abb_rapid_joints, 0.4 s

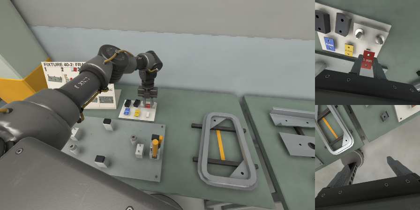R joints -6 128 10 130 -65 30 143, 344 -456 401, 0 0 -100, 0 -100 0, 110. L joints 83 15 -121 43 -72 28 -43, 596 285 80, -23 -5 -97, 28 -96 -2, 29. Torso joints 827. Base. Head 22 50. Camera 122 29 718, 60 24 -77, 38 -93 0
T_ROB_R: MoveAbsJ [-5.7,128.4,10.2,130.2,-64.9,29.9,142.5], vmax, fine, tool0;
T_ROB_R: g_MoveTo 110.0;
T_ROB_L: MoveAbsJ [83.0,14.7,-121.2,42.7,-72.1,28.4,-43.1], vmax, fine, tool0;
T_ROB_L: g_MoveTo 29.5;
Set_torso [826.5];
Set_base [0.0,0.0,0.0];
Set_head [22.1,49.9];

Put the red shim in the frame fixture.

T_ROB_R: MoveAbsJ [-5.7,128.5,10.4,130.4,-64.8,29.9,142.9], vmax, fine, tool0;
T_ROB_L: MoveAbsJ [91.8,31.5,-117.9,74.1,-70.5,17.6,-30.8], vmax, fine, tool0;
T_ROB_L: g_MoveTo 0.0;
Set_head [22.0,49.9];
